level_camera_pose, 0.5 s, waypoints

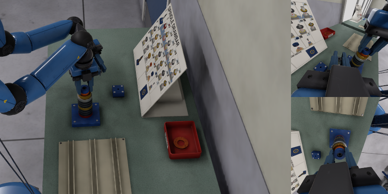R -155 1159 1163, 0 100 -1, -92 0 -40, 35. L -101 1156 1271, 54 34 -77, -82 0 -57, 14. Base. Camera 2175, 5 71 70, 100 -6 0
R461790541500600499408500460035 L475789568554534423418500443014 B500500500

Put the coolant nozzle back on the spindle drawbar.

R461790541500600499406500533000 L475789568554534423418500443000
